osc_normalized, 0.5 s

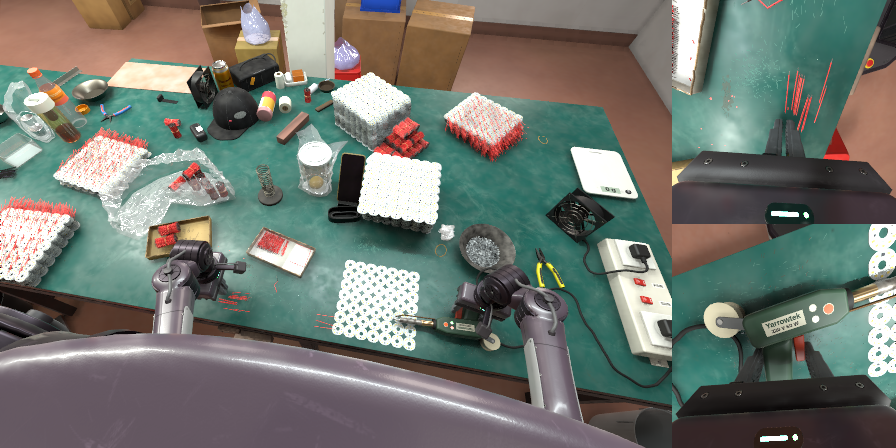R 409 -277 770, 0 1 -100, 17 99 1, 54. L 336 379 770, 0 1 -100, -99 -13 0, 5. Base. Head 12 58. Camera 120 15 1567, 52 11 -85, 21 -98 0

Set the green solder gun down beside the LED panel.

[0.002, -0.001, -0.001, 0.000, 0.000, 0.000, -0.21, -0.005, -0.004, -0.010, 0.000, 0.000, 0.000, 0.86, 0.000, 0.000, 0.000, 0.000, 0.000]
